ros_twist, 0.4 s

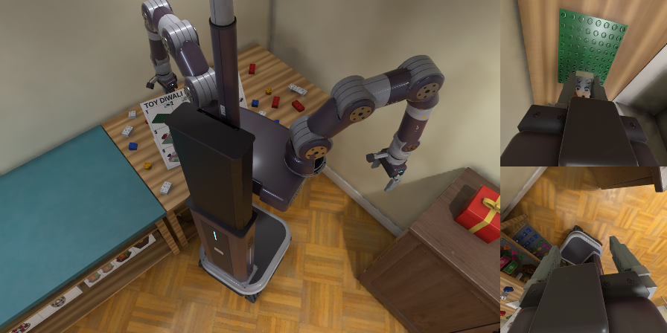R 286 -429 134, 0 0 -100, -67 -74 0, 94. L 222 558 77, 0 0 -100, -26 -97 0, 31. Base. Camera -508 -345 1148, 47 29 -83, 54 -84 0

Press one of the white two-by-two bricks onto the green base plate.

right_twist: {linear: {x: 0.000, y: 0.000, z: 0.000}, angular: {x: 0.00, y: 0.00, z: 0.00}}
right_gripper: {position: 0.094}
left_twist: {linear: {x: 0.009, y: 0.011, z: 0.007}, angular: {x: 0.00, y: 0.00, z: 0.00}}
left_gripper: {position: 0.001}
cmd_vel: {linear: {x: 0.000, y: 0.000}, angular: {z: 0.000}}
